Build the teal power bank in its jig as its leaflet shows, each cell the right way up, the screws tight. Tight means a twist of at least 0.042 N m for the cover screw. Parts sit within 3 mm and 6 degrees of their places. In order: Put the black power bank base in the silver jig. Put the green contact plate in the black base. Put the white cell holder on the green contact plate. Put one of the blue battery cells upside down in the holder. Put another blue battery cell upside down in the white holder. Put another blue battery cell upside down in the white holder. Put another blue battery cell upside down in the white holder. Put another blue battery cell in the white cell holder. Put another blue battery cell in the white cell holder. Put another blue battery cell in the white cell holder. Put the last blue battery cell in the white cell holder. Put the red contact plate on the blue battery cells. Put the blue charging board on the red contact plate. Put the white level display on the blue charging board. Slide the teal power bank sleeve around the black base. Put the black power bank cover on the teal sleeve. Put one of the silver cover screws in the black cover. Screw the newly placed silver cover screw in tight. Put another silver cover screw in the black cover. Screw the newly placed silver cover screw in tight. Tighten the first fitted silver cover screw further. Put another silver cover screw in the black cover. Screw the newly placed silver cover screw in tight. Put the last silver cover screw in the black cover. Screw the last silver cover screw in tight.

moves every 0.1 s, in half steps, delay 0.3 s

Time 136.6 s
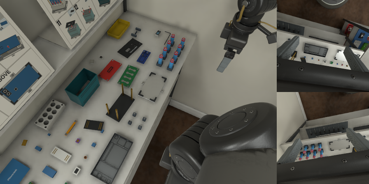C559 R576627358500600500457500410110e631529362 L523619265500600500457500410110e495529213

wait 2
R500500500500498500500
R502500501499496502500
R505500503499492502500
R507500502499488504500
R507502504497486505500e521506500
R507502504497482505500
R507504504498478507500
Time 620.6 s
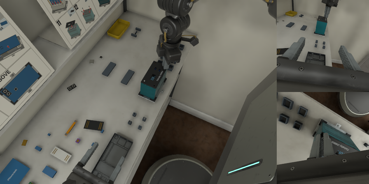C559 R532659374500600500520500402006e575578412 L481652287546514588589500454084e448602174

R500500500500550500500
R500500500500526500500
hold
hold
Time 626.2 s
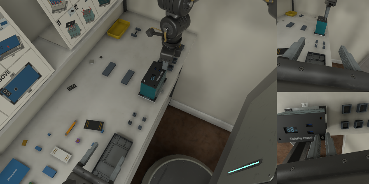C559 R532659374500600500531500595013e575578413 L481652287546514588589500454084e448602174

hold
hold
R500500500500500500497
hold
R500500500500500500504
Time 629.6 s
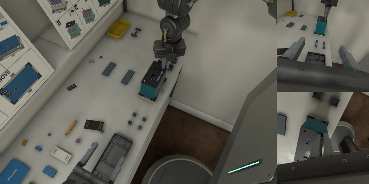C559 R531659375500600500600500509006e575579413 L481652287546514588589500454084e448602174

R500500500500520500500
R500500500500516500500
hold
hold
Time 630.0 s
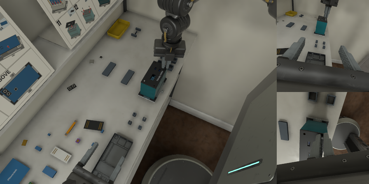C559 R532659375500600500600500493006e575578413 L481652287546514588589500454084e448602174

hold
R500500500500500500514e498490501
R500500500500500500507
hold
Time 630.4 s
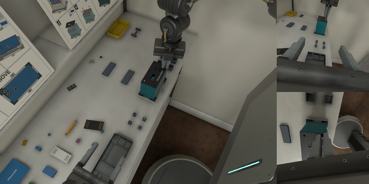C559 R532659375500600500599500486006e575578413 L481652287546514588589500454084e448602174

hold
hold
hold
hold
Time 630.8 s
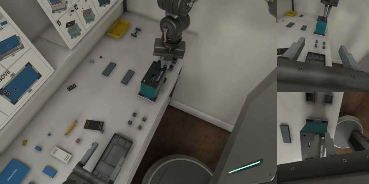C559 R531659375500600500599500486013e575577413 L481652287546514588589500454084e448601174

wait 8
R500498500500500500487e498490501
hold
hold
hold
hold
hold
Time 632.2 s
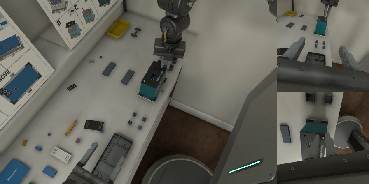C559 R531659375500600500599500486013e575576413 L481652287546514588589500454084e448601174

hold
R500500500500508500500e498494501
R500500500500516500500
R500500500500518500500e496486501
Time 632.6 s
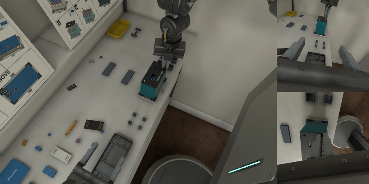C559 R532659375500600500599500486006e575576413 L481652287546514588589500454084e448601174

R500500500500518500500
R500500500500520500500e496484499
R500500500500520500500
R500500500500520500500e496484499
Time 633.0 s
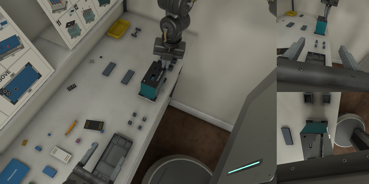C559 R532659375500600500597500477005e574574413 L481652287546514588589500454084e448602174

R500500500500518500500
R500500500500514500500e496488501
R500500500500510500500
R500500500500506500500
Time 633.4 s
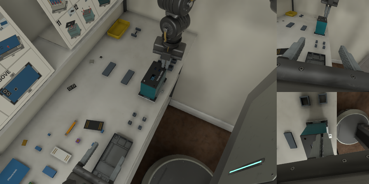C559 R532659375500600500593500464005e573572413 L481652287546514588589500454084e448601175

R500500500500506500500
R500500500500506500500e498492499
R500500500500508500500
R500500500500508500500
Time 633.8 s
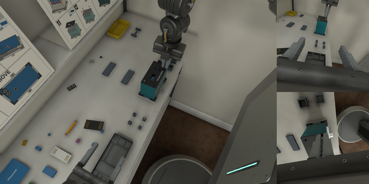C559 R532659375500600500590500457005e573570413 L481652287546514588589500454084e448602174

R502500499500506500500
R500500500500506500500e498492501
R500500500500506500500
R500500500500506500500
